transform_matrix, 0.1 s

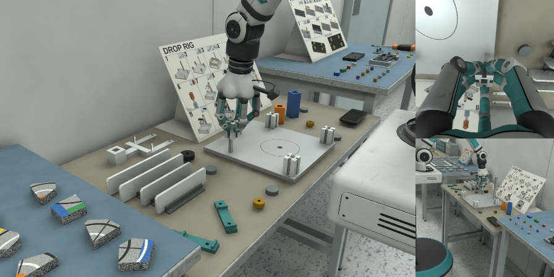R 526 -96 100, 11 -5 -99, 81 58 6, 25, tips 0 -16 146, 15 -5 145, 11 16 146, -15 20 146, -19 -6 146. Base. Camera 36 642 471, 56 -71 -42, -79 -62 0
matrix: -0.575 0.811 0.107 0.526 0.812 0.582 -0.047 -0.096 -0.101 0.060 -0.993 0.100; gripper: 0.025; thumb: 0.000 -0.016 0.146; index: 0.015 -0.005 0.145; middle: 0.011 0.016 0.146; ring: -0.015 0.020 0.146; little: -0.019 -0.006 0.146
base: 0.000 0.000 0.000

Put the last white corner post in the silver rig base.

matrix: -0.575 0.811 0.107 0.527 0.812 0.582 -0.047 -0.095 -0.101 0.060 -0.993 0.099; gripper: 0.010; thumb: -0.002 -0.007 0.141; index: 0.008 0.007 0.139; middle: -0.006 -0.002 0.130; ring: 0.001 -0.005 0.128; little: 0.001 0.009 0.132
